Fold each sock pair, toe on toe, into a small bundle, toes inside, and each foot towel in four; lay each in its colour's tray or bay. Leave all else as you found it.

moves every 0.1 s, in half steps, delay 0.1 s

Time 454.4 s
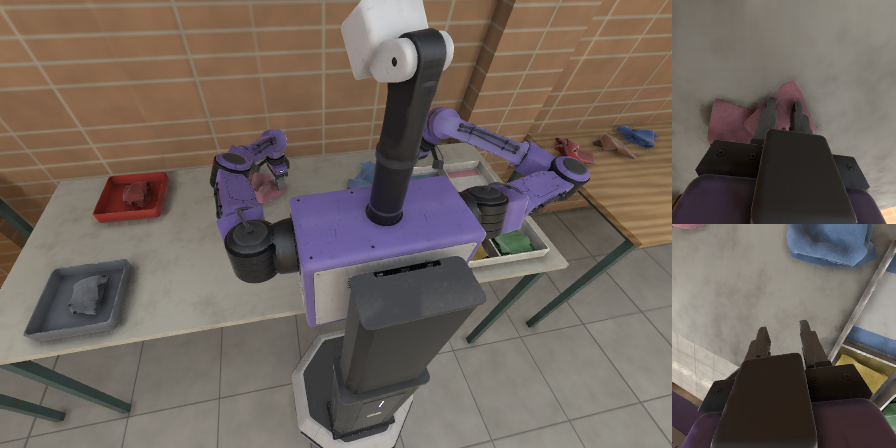C550 R554671452459591508574528561044e647633403 L449722486499600501548502412018e435639407

hold
hold
L500504500500500500495
L500504500500500500496
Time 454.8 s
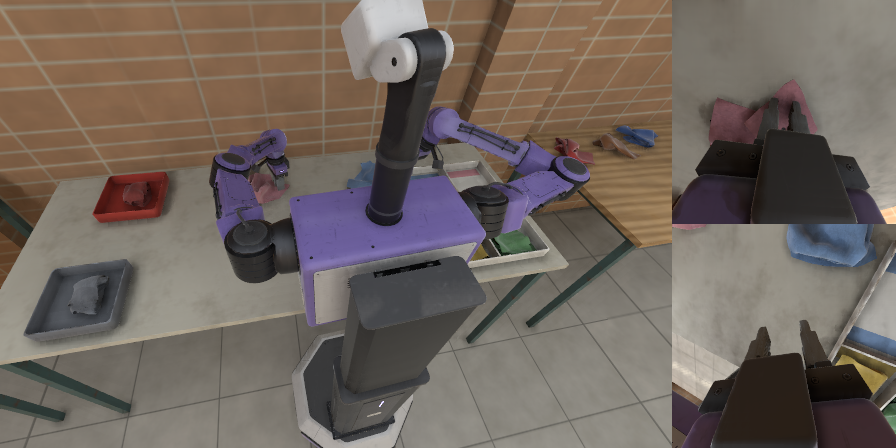C550 R554671452459591508574528561044e647633403 L449722486499600501548502412013e435639407

L500504500500498500496
hold
hold
L501504497
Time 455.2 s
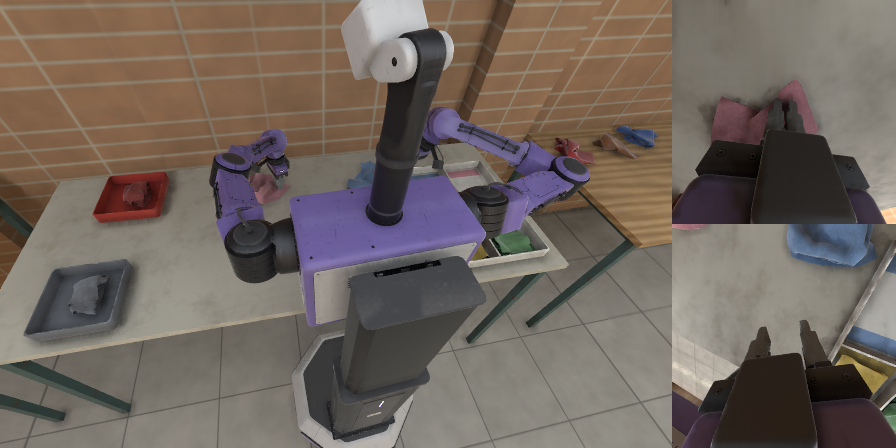C550 R554671452459591508574528561044e647633403 L449722486499600502548502413008e435639407

L501504497499500498497
hold
L500504500499500498507
hold
